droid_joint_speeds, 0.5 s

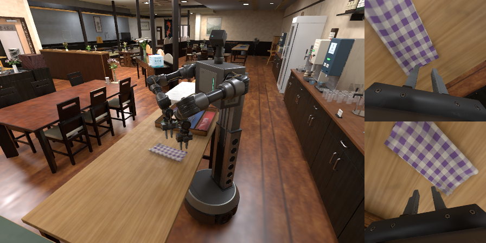R joints 78 11 -113 105 -64 -18 92, 408 -72 85, 1 7 -100, 100 -1 1, 31. L joints 83 11 -125 115 -54 -21 93, 363 102 79, -1 -7 -100, -100 9 0, 31. Torso joints 860. Base. Camera 841 1081 841, -38 -81 -45, -90 43 0

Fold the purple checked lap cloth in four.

[-0.13, -0.25, 0.09, -0.03, -0.15, -0.16, 0.88, 0.72, 0.04, 0.11, -0.04, -0.12, 0.12, 0.17, -0.82, 0.72, 0.000, 0.000, 0.000, 0.000]
